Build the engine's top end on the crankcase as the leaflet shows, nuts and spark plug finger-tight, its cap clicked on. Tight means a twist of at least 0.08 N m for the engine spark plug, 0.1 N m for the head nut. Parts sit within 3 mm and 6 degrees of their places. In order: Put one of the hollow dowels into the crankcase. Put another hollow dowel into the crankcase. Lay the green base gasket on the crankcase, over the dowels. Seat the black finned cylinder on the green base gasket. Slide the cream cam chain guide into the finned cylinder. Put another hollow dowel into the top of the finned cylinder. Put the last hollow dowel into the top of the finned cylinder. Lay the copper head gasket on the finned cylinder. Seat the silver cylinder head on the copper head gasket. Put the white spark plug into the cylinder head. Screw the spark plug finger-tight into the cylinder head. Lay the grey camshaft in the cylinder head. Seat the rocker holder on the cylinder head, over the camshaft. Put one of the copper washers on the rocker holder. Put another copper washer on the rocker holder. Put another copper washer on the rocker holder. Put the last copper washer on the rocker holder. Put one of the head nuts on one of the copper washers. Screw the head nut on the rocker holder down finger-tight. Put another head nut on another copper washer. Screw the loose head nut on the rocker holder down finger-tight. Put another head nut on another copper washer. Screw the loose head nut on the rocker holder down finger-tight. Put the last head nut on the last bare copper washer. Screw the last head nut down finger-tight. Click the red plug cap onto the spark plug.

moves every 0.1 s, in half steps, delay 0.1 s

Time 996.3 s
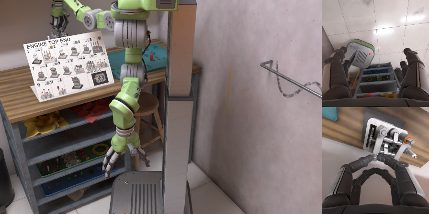C532 R353686750488599511438501422006t518488646i518510646m482504645r482495645e417652698 L474712486500600500408500460126t518574647i518426647m482426647r482574647e476662561

R504498500502516500500
hold
R504498500500502500500
hold
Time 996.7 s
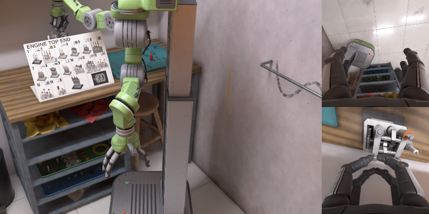C532 R354686750489599512431501428006t518488646i518510646m482504645r482495645e417652697 L474712486500600500408500460126t518574647i518426647m482426647r482574647e476662561

hold
R504498500500512500500e496508500 Le500498500
R506498502502524500500
R506498502502528500500
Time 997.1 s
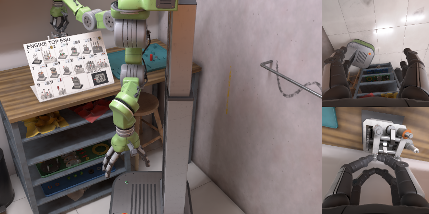C532 R354686750490599513426501432006t518488646i518510646m482504645r482495645e416653697 L474712486500600500408500460126t518574647i518426647m482426647r482574647e476662561

R506498502500528500500
R506498502500530500500i499460473
R506498502502528500500i499460473
R506498500502518500500i499460473
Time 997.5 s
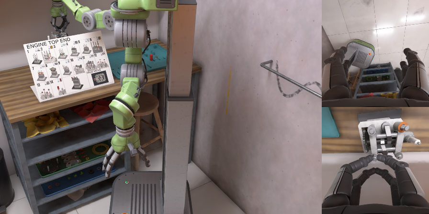C532 R354686751493599515414501449006t517488646i518510646m482504645r482495645e416652697 L474712486500600500408500460126t518574647i518426647m482426647r482574647e476662561

Ri498460473
Ri498460473
Ri498460473
R504498500500502500500i498460473
R506498500500512500500i498460473
R506498500500522500500i498460473
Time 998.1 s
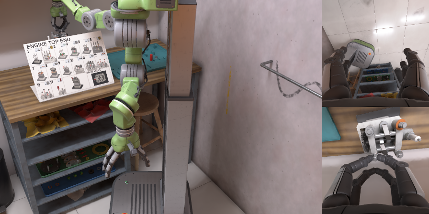C532 R355686751493599516411501454006t517488646i518510646m482504645r482495645e416652697 L474712486500600500408500460126t518574647i518426647m482426647r482574647e476662561

R508498500502528500500i498460473
R508498500502530500500i498460473
R508498500500530500500i498460473
R508498500500526500500i497460473
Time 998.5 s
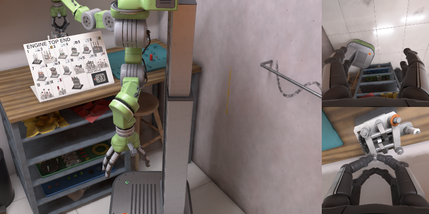C532 R355686751496598517404501471006t517488646i518510646m482504645r482495645e415651696 L474712486500600500408500460126t518574647i518426647m482426647r482574647e476662561

R506498500502516498500i497460472
Rt502528484i497460472
R504498500500502500500i497460472
Ri497460472
